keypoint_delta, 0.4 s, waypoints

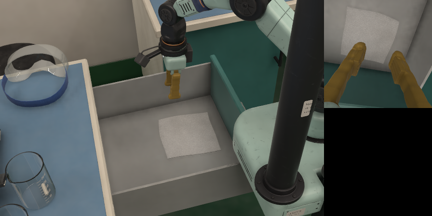R -26 717 789, -7 100 -2, -17 0 98, 37. Camera 889, -5 71 70, 100 7 0

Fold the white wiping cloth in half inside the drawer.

R514621536516500505516499505
